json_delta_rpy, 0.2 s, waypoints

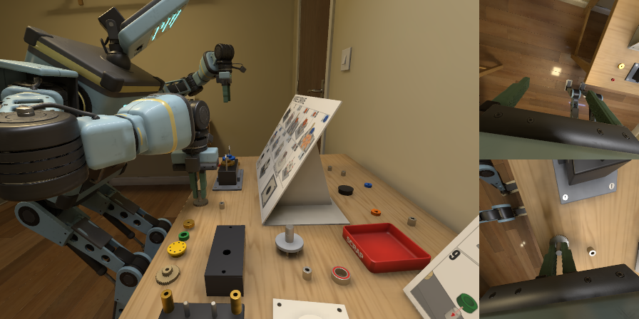R 421 -217 31, 0 0 -100, 100 1 0, 11. L 448 363 248, 0 0 -100, 0 -100 0, 110. Base. Camera 570 -757 297, -6 95 -30, 100 5 -5

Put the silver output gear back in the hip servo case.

{"right": {"position": {"x": -0.5, "y": 0.1, "z": 5.5}, "rotation": {"roll": 0.0, "pitch": -0.1, "yaw": 0.0}, "grip": 0.07}}
